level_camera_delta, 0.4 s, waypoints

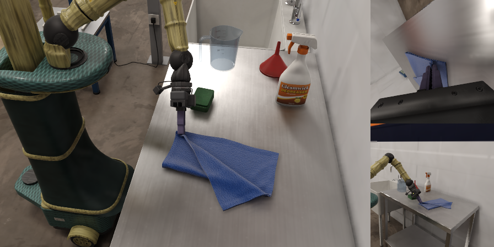R -14 794 819, 0 73 -68, 19 67 72, 3. Camera 823, 0 68 73, 100 0 0

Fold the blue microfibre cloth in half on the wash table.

R501500500500500500515
